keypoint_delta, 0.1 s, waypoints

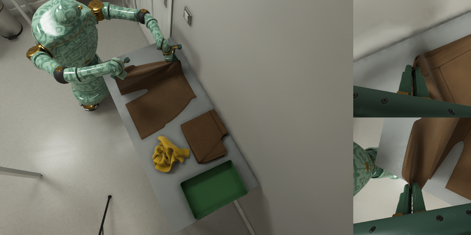R -288 1227 694, -15 95 29, 86 27 -44, 4. L 76 1326 886, 44 89 8, -14 16 -98, 5. Base. Camera 2224, 6 94 33, 100 -6 0

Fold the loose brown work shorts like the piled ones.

R509498485500501499492499503 L498497493507497504506498496 B500500500
